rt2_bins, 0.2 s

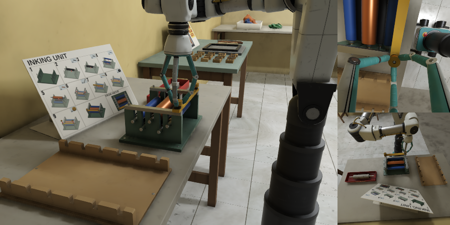R 377 5 157, 1 0 -100, -91 42 0, 22, tips 0 -16 199, 16 10 199, -16 9 198. Camera 179 836 457, 24 -90 -37, -97 -26 0

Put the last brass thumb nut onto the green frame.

0 128 128 128 128 129 45 243 128 128 128 128 128 128 128 128 128
